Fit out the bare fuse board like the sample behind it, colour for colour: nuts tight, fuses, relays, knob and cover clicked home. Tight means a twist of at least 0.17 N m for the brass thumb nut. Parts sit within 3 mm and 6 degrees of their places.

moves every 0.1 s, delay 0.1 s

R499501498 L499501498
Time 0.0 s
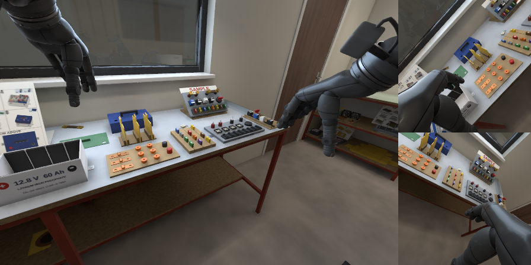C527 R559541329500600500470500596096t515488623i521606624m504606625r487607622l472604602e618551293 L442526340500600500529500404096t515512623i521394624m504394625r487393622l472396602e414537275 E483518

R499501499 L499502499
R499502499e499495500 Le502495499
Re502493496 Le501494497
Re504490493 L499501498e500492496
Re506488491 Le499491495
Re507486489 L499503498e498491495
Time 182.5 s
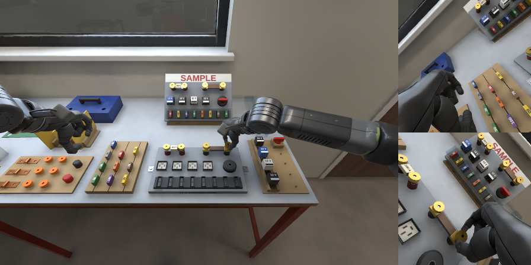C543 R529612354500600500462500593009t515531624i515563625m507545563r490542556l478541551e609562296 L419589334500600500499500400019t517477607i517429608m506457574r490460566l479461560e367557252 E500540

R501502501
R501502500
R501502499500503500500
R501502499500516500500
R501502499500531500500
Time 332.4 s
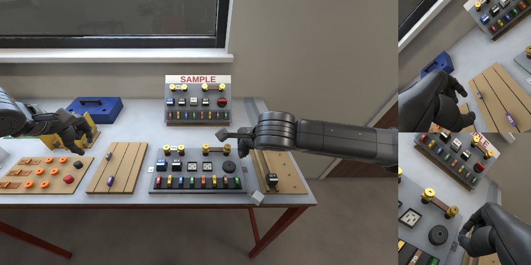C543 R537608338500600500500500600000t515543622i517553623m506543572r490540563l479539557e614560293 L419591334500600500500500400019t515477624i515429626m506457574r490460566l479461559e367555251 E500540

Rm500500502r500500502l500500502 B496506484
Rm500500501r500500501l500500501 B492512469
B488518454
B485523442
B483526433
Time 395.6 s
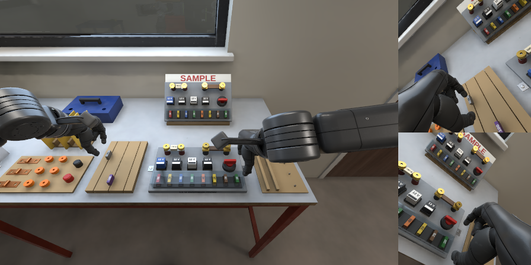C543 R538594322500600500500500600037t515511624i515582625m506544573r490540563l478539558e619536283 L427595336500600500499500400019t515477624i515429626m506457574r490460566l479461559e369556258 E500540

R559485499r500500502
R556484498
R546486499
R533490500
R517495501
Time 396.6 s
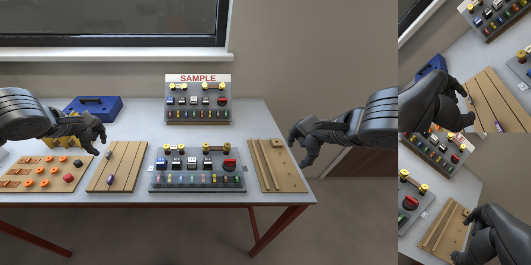C543 R567587322500600500500500600037t515511624i515582625m506544574r490540566l479539559e635545258 L427595336500600500499500400019t515477624i515429626m506457574r490460566l479461559e369556258 E500540

hold
R500500500e499497500
Re499497500
R499500500
hold
R500500500
hold
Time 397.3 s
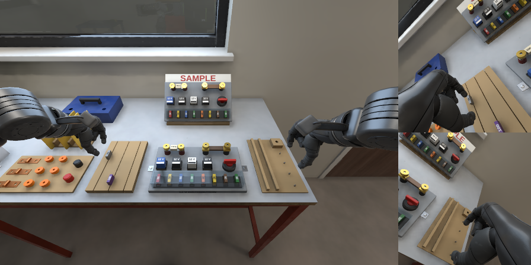C543 R566587322500600500500500600037t515511624i515582625m506544574r490540566l479539559e635544258 L427595336500600500499500400019t515477624i515429626m506457574r490460566l479461559e369556258 E500540

hold
hold
hold
hold
hold
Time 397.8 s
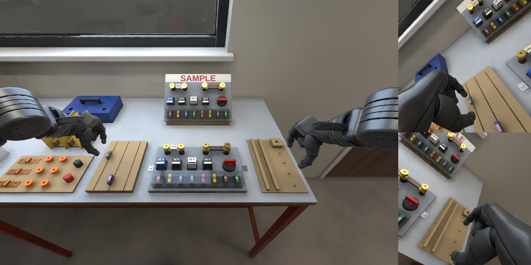C543 R566587322500600500500500600037t515511624i515582625m506544574r490540566l479539559e635544258 L427595336500600500499500400019t515477624i515429626m506457574r490460566l479461559e369556258 E500540

hold
hold
hold
hold
hold
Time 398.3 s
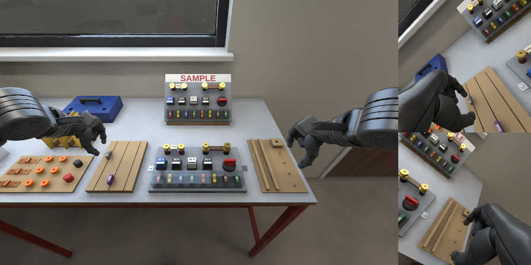C543 R566587322500600500500500600037t515511624i515582625m506544574r490540566l479539559e635544258 L427595336500600500499500400019t515477624i515429626m506457574r490460566l479461559e369556258 E500540

done
